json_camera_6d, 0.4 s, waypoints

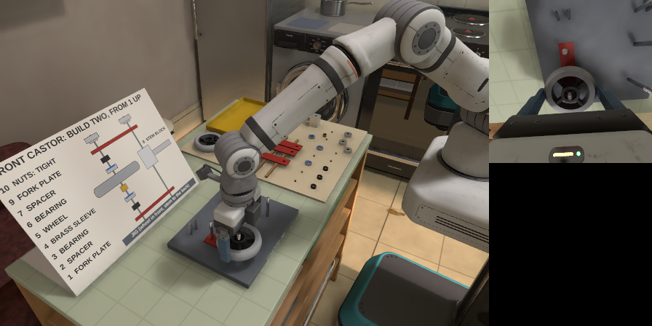R -12 165 777, 1 81 59, 51 -51 69, 99. Camera 1453, -1 -81 -59
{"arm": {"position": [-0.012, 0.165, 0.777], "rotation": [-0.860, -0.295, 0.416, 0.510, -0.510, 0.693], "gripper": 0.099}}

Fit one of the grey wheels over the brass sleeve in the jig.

{"arm": {"position": [-0.012, 0.173, 0.780], "rotation": [-0.854, -0.307, 0.421, 0.521, -0.506, 0.687], "gripper": 0.089}}
